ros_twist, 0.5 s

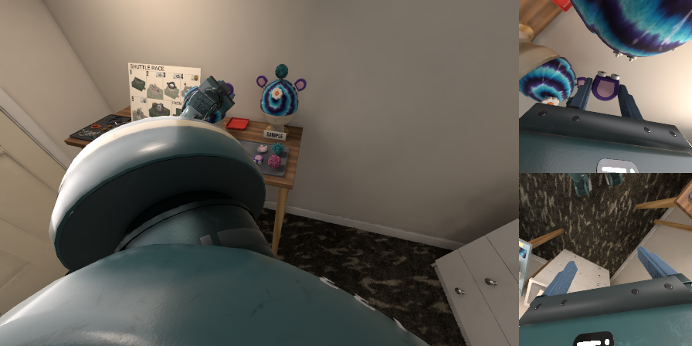R 417 0 1269, 0 0 -100, 0 100 0, 110. L 295 732 1102, 63 77 -13, -45 50 74, 46. Base. Head 61 44. Camera 69 71 1336, 35 62 -70, 87 -49 0

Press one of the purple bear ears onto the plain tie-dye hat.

right_twist: {linear: {x: 0.000, y: 0.000, z: 0.000}, angular: {x: 0.00, y: 0.00, z: 0.00}}
right_gripper: {position: 0.110}
left_twist: {linear: {x: -0.015, y: 0.010, z: 0.017}, angular: {x: 0.10, y: -0.01, z: -0.01}}
left_gripper: {position: 0.037}
cmd_vel: {linear: {x: 0.000, y: 0.000}, angular: {z: 0.000}}
head: {pan: 0.00, tilt: 0.00}
